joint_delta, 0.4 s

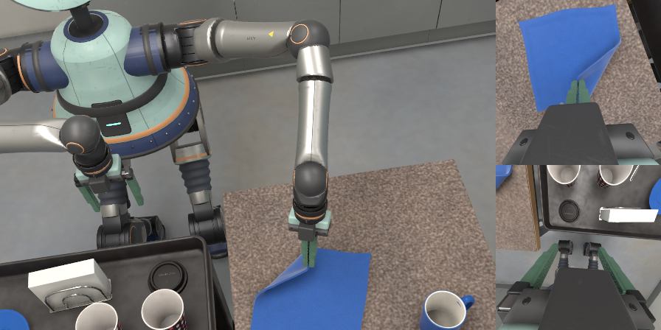R joints 112 5 -89 79 -68 96 -104, 410 34 978, 0 0 -100, 0 -100 0, 80. L joints -53 124 29 85 115 -48 -9, 521 411 814, 28 -8 -96, -35 -94 -2, 2. Torso joints 228. Camera 1091 345 1979, -59 -3 -81, 10 99 -11

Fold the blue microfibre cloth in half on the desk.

L457462507437532565559499
